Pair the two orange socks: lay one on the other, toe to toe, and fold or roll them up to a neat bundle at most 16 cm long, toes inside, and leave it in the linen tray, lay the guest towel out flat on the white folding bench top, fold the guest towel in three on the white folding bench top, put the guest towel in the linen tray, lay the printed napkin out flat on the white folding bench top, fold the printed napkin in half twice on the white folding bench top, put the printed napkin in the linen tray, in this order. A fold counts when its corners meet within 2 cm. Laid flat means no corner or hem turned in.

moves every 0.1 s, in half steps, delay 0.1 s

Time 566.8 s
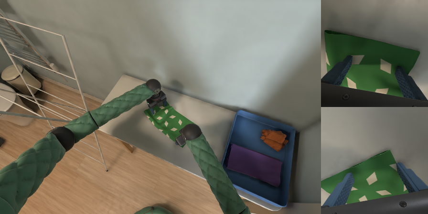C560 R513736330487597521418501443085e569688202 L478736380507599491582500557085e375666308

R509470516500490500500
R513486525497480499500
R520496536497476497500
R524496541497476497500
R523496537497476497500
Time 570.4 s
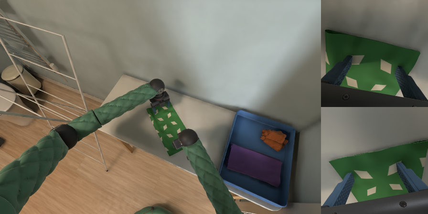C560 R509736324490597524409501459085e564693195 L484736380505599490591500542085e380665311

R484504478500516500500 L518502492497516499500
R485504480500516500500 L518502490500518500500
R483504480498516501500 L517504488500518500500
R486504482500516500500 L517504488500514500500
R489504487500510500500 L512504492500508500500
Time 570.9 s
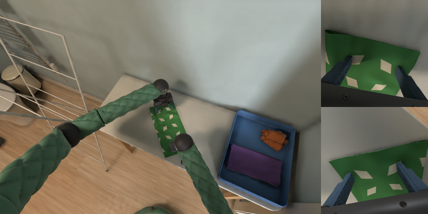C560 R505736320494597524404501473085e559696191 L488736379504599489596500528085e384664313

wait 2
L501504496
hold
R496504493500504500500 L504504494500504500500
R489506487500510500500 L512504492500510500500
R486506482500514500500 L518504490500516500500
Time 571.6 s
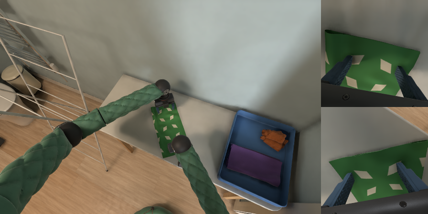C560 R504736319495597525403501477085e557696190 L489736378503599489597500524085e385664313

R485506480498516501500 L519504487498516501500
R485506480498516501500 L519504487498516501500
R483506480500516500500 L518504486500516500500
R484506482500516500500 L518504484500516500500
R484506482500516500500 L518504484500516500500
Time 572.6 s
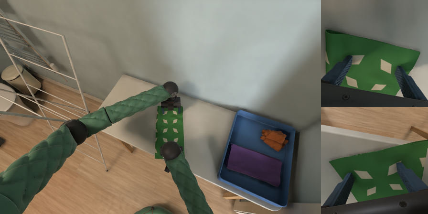C560 R496736312502597525400501505085e544701184 L499736373500599489600500495085e391663315

R483506487500516500500 L517504482498516501500
R483506487500516500500 L517504482500516500500
R484506489498516501500 L517506480500516500500
R483508487498518501500 L518506479498516501500
R484506489500518500500 L518506479498516501500
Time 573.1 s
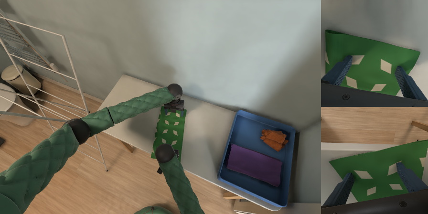C560 R491736310506597524402501520085e537703181 L503736370498599489598500480085e394662316

R481506487500516500500 L520506477500516500500
R482506489500516500500 L518506477500516500500
R482506489498516501500 L516506478498516501500
R482506489498516501500 L515506476498516501500
R484506490500516500500 L517506475498516501500
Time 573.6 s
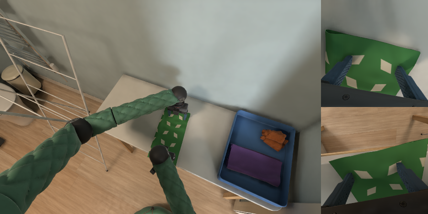C560 R487736308509597523406501534085e529705180 L507736365496599489594500467085e397662316

R485506492500516500500e478502505 L518506477500516500500
R485506494500512500500 L513506481500514500500
L506506487
hold
hold
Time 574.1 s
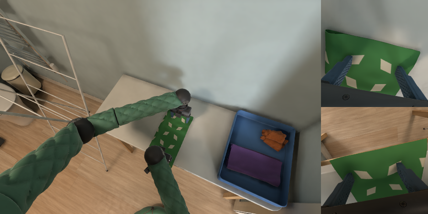C560 R484736307512597523410501543085e525705180 L511736362496599490590500457085e399662317

hold
R501482496 L500480494
R501460496500500500495 L498456492498498501494
R501456496501490496496 L496446493497486499495
R502470493503478489492 L489458491499474496493
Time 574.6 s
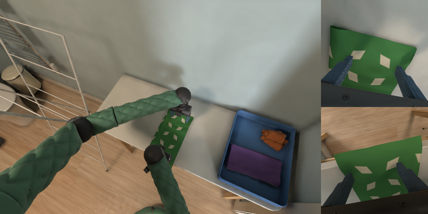C560 R484730307512597523409502541080e526705181 L510729361496599489592499461079e397661317

R508480491504474486500 L477468488499468496500e474514485
R509484489504472486495 L468474485499466496492
R510488484502472487500 L461480485499466496500
R510488484504474486496 L455480485499466496496
R514490485504474486500 L448482481496466495500
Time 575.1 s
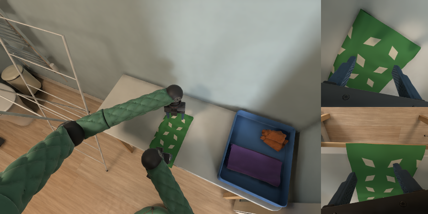C560 R486726304518594529402514517069e538703181 L501723358504599488599495491068e384664313

R513490483503472489496 L446484476496466495496
R513492481502472487500 L444488472499466496500
R511492482504472486496 L448488471499466496496
R510496484504474486500e551484507 L452490469499468496500
R510498484504474486500 L458494468498468494500
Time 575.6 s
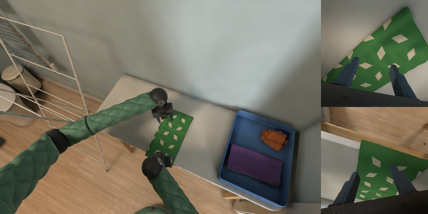C560 R489725300521590537404526493061e551700180 L487720352512599489597491522060e366667304

R508498487504476486500 L468498466503468491500
R506498487503478484495 L472500467508470487495
R504496488503480484500 L476498466510474484500
R505496490505480484500 L473500463510474484500
R505498490505480484500 L474498460511472484500
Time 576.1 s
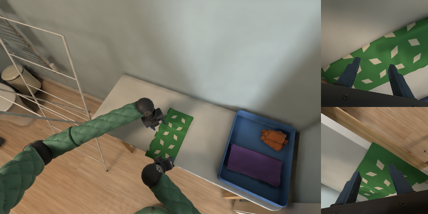C560 R490725298526585545412540475056e560697181 L479720343526597499586477546055e350670292

R507500489505480484496 L472498459511472484496e448516437
R505498490505480484500 L475496456511474484500
R503498491505480484500 L475496456512474486500
R503500489505482482500 L475496456512472486500
R502500487505482482496 L473496456511472484496
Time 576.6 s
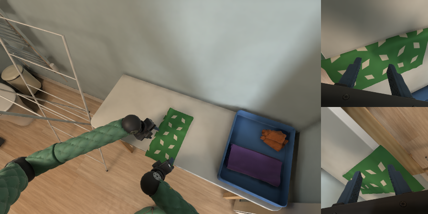C560 R491725295530579554425554462052e568694182 L471719332537591518567460562051e335673274

R502500487505480484500 L473496456511474484500
R503500489503480484500 L473498456511474484500
R501500489503480484500e528484514 L473500456511472484500e473518410
R501500489505480484496 L476500459512472486496
R501502489511480482500 L483502459518480486500
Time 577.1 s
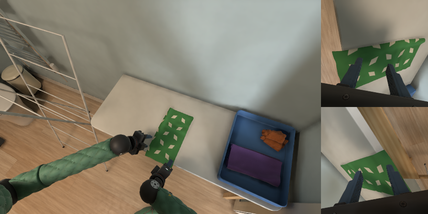C560 R492725293531572562442566452044e575690183 L464719321543582537543445571043e325676251

R501502489515480480500 L486504458525488486500
R500502487517480480500 L488506456530492488500
R500504487517480480500 L491508454530492488500
R501508489517480482500 L496514455530492488500
R499510490517480482497 L497520459530492488497
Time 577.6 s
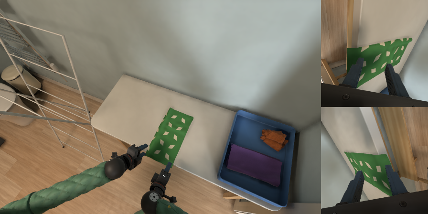C560 R491727290530556577465582454044e581687181 L461722310548565559530425559043e322680223

R499510490517480482500 L499520465530492488500
R497508490517480482500e521486506 L500520473530494488500e549522360
R496510493518488484500 L501522479530496488500
R496514493519496487500 L505524484527498487500
R494520494520500491500 L506528485525498487500
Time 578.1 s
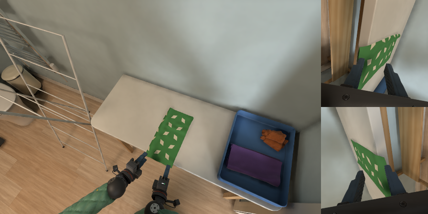C560 R491730288526538588484592465041e584685181 L461728304551542575518409538040e334684188

R497522497520500491500 L505530490523498488500
R497520499518500492500 L504528492522500491500e611514388
R497518499516500492500 L506524492518500492500
R496516501513500494500 L504522492515500493500
R497510499508500498500 L502516493509500495500
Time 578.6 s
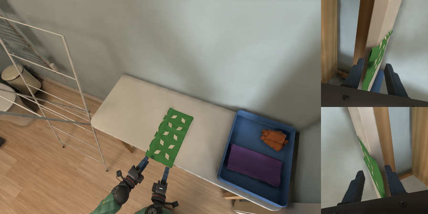C560 R490736289529522593490598480041e580688180 L462736302554523581510403521040e363687159

R497502499
L498496501502498499500
hold
L497498499
L499498498
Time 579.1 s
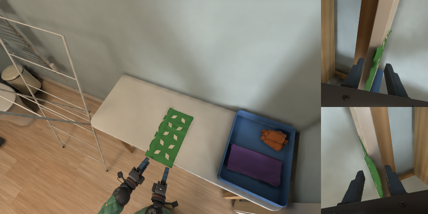C560 R490737289529521594490598481041e579688180 L462737301554521582509402519040e369687155

hold
R500498500 L500498500
R498498501 L498500501
hold
hold
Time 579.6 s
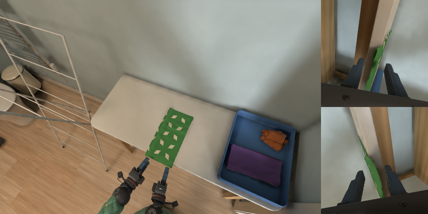C560 R490737289529521593490598481041e579688180 L462737301554521582509402519040e369687155

hold
hold
Re487510475
Re477518451
Re473520444
Re472518448
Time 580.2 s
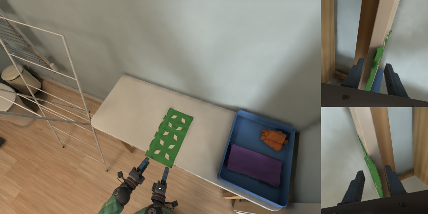C560 R490737289529521593490598481041e575691172 L462737301554521582509402519040e369687155

Re469518449
Re471514455
hold
hold
hold
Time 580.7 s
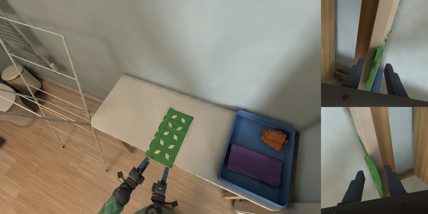C560 R489737289529521593490598481041e570694164 L462737301554521582509402519040e369687156

R508508518505500496500 L509506520506500498500
R516514537509500495500 L519514538509500495500
R516512537509500495500 L520510536507500496500e567522512
R508502525 L509500520504500499500
R502496514502500499500 L501494510504500499500
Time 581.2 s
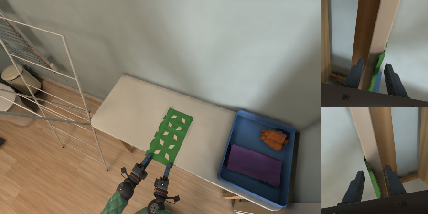C560 R493739296529515594493599486041e569694168 L466739308554516582507401514040e381691157

R500492506502500499496 L500492506504500499496
R500490500 L499490503
R499488498502500499493 L497488499500500500496
R499486496 L497488497
R496486495500500500495 L499488496500500500495
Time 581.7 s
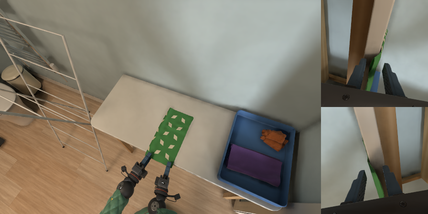C560 R493737296529514595494599487034e570694168 L466737309554515583507401513033e381691157

R496486495 L496486495
R496488493498500501496 L496486493498500501496
R496490493 L496488493
R496492493498500501497 L494492494496500501497
R497494499498500501500
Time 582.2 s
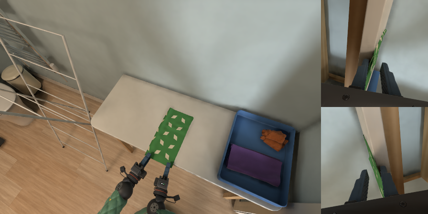C560 R492735295529515594493599486022e570694167 L465734308554516582507401515021e375690159

R501496502496500501497 L498496501498500501497
R504498505 L504498505498500501500
R504500507498500501500 L504500507498500501500
R502500506
hold
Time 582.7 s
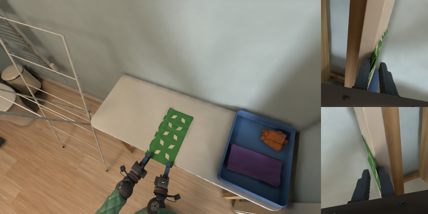C560 R493735297529518594492598484019e570694167 L466734309554518582508402517018e371691162

hold
hold
hold
R499500498500500500495 L500500500500500500495
R499502498500500500491 L500504500500500500491
R499502498 L497504499
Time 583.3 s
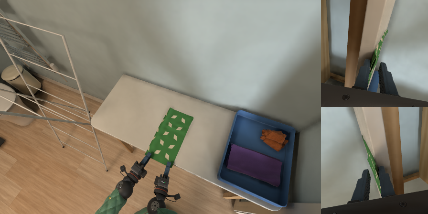C560 R493735297529518594492598484017e570694167 L466735309554518582508402517018e371691162

R499502498500500500490 L497502497500500500489
R499502498 L497502497
R497502499
R497502499 L499500498
hold
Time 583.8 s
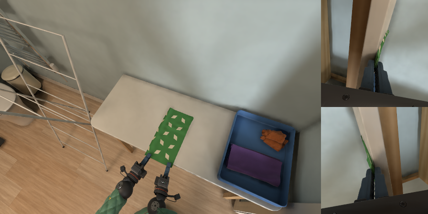C560 R493736296529518594492598484004e570694167 L465736309554518582508402517005e372691161

R499498498
R499498498500500500495 L499498498500500500495
hold
R497498499
hold
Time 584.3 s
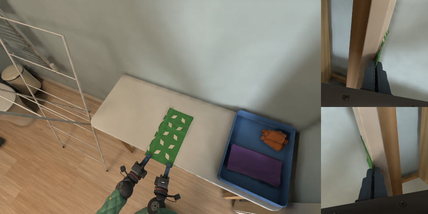C560 R493736296529518594492598484002e570694167 L466736309554518582508402517002e372691161

hold
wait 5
R499490498493500504500 L499488503492500502500
R501482497485500507500 L499482503487500506500
R500478500482500508500 L497480503484500508500e372494609
R501476502482500508500 L499480503482500508500
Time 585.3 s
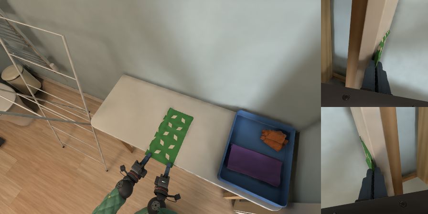C560 R493734296528525593489597477002e571693167 L466734309553525581511403523002e354691175

R504476507480500509500e516492511 L504480505478502509500
R508476510477500512500 L506478513477502512500
R507480515477500512500 L509480516475502513500
R509480516475500513500 L510478518475500513500
R510474518475500513500 L510474518473500513500
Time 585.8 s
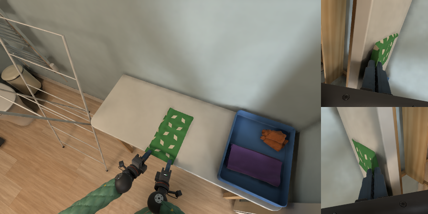C560 R494729299525546585480589458002e575691170 L467729313550546573520411542002e333687209

R511466520473500513500 L513468519473500513500
R511464522473500513500e516486549 L514464523473500513500
R513462525473500513500 L516462524473500513500
R511466526473500513500 L516462524471502514500
R513466525471500514500 L517464526471502514500
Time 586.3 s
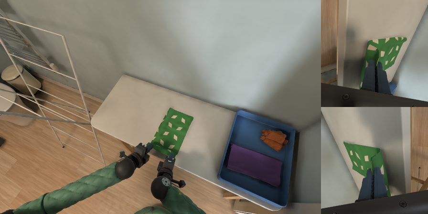C560 R497721306518568571470573438002e578688182 L470721319543568559529427562002e333685237

R517466526471500514500 L517466526473500513500
R519466527475500513500 L517466526475500513500
R519468525478500511500 L515466527478500511500
R517470526482500510500 L516466529480500509500
R518470530484500508500 L516466530482500508500e536492577
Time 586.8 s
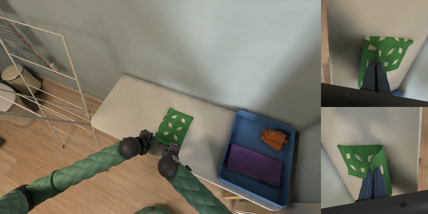C560 R501713313510584554463553424002e580685194 L474713326535584541537447577002e342685256

R518472530484500508500 L516466530484500508500
R518470530482500508500 L516468530484500508500
R518468530482500508500 L520470529482500508500
R516472530484500508500 L520474529484500509500
R517476532484500509500 L519478532484500509500
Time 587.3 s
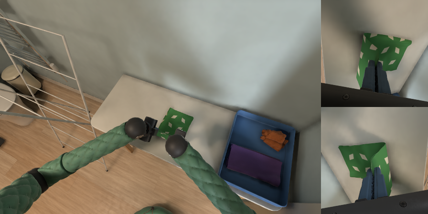C560 R506706322503592539460537416002e580681205 L479705335528592527540463584002e353684272

R517484532484500509500 L519484532484500508500
R517490532484500508500 L519492532484500508500
R515498533484500508500 L516498530484500508500
R515504533485500507500 L514504531484500508500
R517508532485500507500 L515508533485500507500
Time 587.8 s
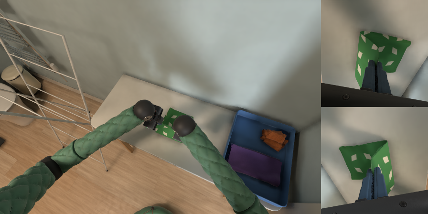C560 R510704332496597525458521412002e578678216 L483704345522597512542479588002e364682283

R518514530485500507500 L515512533486500509500
R521516531485500507500 L517518532486500509500
R521520531485500507500 L519522532485500507500
R520528536485500507500 L517526532485500507500
R516526530487500506500 L513522525487500506500
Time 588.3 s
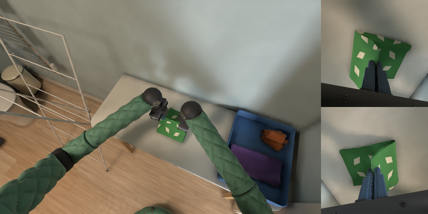C560 R515709341490599511457506410002e575675224 L488709354515599498543495590002e375681291

R507512515 L508510512
hold
hold
hold
hold
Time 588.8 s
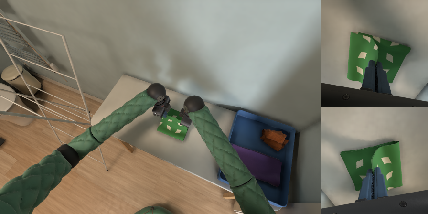C560 R516712344488599507457501410002e574674226 L489712357513599494543499590002e378680292

hold
R504500501 L502500499
hold
hold
L501496497
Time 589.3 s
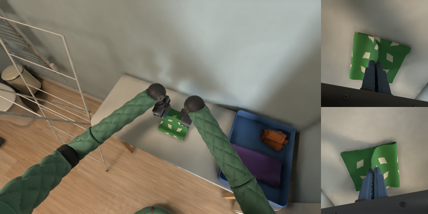C560 R516713345488599507457501410002e574674226 L489712357513599494543500590002e378680292

hold
hold
hold
R506504506497500503500 L504504507496500501500
R509512514491500505500 L510512518491500505500e541498516
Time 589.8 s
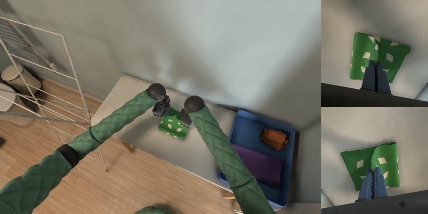C560 R517713345487599506457500410002e574674227 L489712358513599493543500590002e379680293

R511518520489500506500 L514516523489500506500
R511518522490500503500 L514518523491500505500
R511516522491500505500 L513518519491500505500
R508516518491500505500 L510516518491500505500
R510516518491502505500 L510518518491500505500
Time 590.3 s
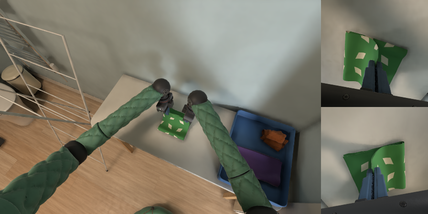C560 R520719351482598497457489410002e571672233 L493718364508598484543511590002e388679297

R510516518490500503500 L510518518491500505500
R512516517490500503500 L512518517491500505500
R511518515491500505500 L511520515491500505500
R511518515491500505500 L511518515491500505500
R511518513491500505500 L511516515491500505500
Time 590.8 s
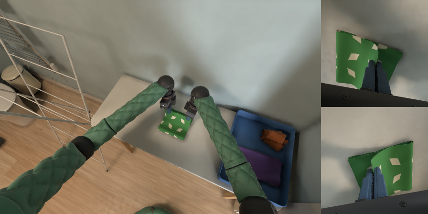C560 R522724356478597488458479412002e566669240 L495724369503597475542521588002e396677301

R509520514491500505500 L509518516491500505500
R509520514491500505500 L509518514491500505500
R509520514489500504500 L508520512489500506500
R508518510489500504500 L506518513491500505500
R502508506 L504510507494500502500
